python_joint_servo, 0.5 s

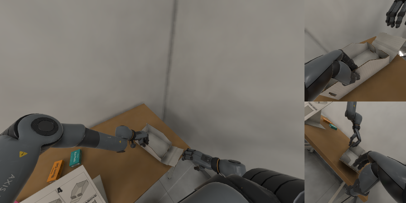R joints -64 53 -4 117 -23 18 48, 247 -332 97, 27 15 -95, 84 45 31, 65, tips 17 6 123, 27 87 125, 6 88 124, -16 87 121. L joints 91 13 -132 82 71 9 48, 470 -134 77, -23 -10 -97, -36 93 -1, 0, tips 17 -38 123, 24 -52 125, 6 -50 123, -13 -48 121. Torso joints 843. Base. Camera 126 -34 759, 70 -31 -64, -41 -91 0
right.servo_j([-1.115, 0.925, -0.074, 2.046, -0.409, 0.314, 0.841])
right.gripper.move(0.065)
right.move_thumb(0.017, 0.006, 0.123)
right.move_index(0.027, 0.087, 0.125)
right.move_middle(0.006, 0.088, 0.124)
right.move_ring(-0.016, 0.087, 0.121)
left.servo_j([1.587, 0.230, -2.304, 1.439, 1.234, 0.165, 0.846])
left.gripper.move(0.000)
left.move_thumb(0.017, -0.038, 0.123)
left.move_index(0.024, -0.052, 0.125)
left.move_middle(0.006, -0.050, 0.123)
left.move_ring(-0.013, -0.048, 0.121)
torso.move(0.843)
base.move(0.000, 0.000, 0.000)

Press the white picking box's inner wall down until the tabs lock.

right.servo_j([-1.007, 0.879, -0.156, 1.925, -0.409, 0.337, 0.798])
right.gripper.move(0.063)
right.move_thumb(0.017, 0.007, 0.123)
right.move_index(0.027, 0.086, 0.125)
right.move_middle(0.006, 0.087, 0.124)
right.move_ring(-0.017, 0.086, 0.121)
left.servo_j([1.577, 0.210, -2.323, 1.415, 1.235, 0.176, 0.858])
left.move_thumb(0.023, -0.079, 0.099)
left.move_index(0.022, -0.027, 0.111)
left.move_middle(0.006, -0.040, 0.118)
left.move_ring(-0.012, -0.042, 0.118)
